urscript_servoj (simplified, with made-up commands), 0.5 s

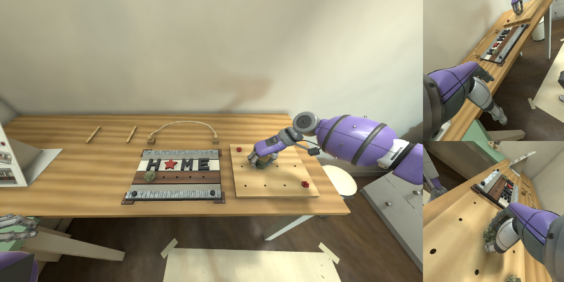R joints 88 53 -80 84 111 -61 -72, 488 -199 17, 0 -1 -100, -1 100 -1, 37, tips 15 19 125, 24 71 125, 6 71 126, -10 40 66. L joints -32 33 72 122 96 -83 -52, 190 458 108, 0 0 -100, -86 50 0, 93, tips 15 8 124, 21 -98 127, 4 -102 125, -12 -103 122. Torso joints 440. Base. Head 0 47. Camera 162 0 500, 69 0 -73, 0 -100 0
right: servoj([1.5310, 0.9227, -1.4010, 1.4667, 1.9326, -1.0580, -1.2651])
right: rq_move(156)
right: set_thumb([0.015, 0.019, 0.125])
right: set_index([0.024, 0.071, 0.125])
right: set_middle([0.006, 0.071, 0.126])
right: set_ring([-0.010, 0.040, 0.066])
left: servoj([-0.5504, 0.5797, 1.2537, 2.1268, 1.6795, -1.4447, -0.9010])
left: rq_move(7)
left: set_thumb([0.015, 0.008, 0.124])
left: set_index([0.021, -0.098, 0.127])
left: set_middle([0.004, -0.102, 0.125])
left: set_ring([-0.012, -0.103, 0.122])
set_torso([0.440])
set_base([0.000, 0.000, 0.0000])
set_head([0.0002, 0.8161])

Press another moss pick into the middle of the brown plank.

right: rq_move(201)
right: set_thumb([0.016, 0.033, 0.122])
right: set_index([0.023, 0.066, 0.124])
right: set_middle([0.006, 0.063, 0.123])
right: set_ring([-0.010, 0.040, 0.063])
left: set_thumb([0.015, 0.009, 0.124])
left: set_index([0.021, -0.101, 0.126])
left: set_middle([0.004, -0.103, 0.125])
left: set_ring([-0.013, -0.103, 0.122])
set_head([-0.0004, 0.8174])
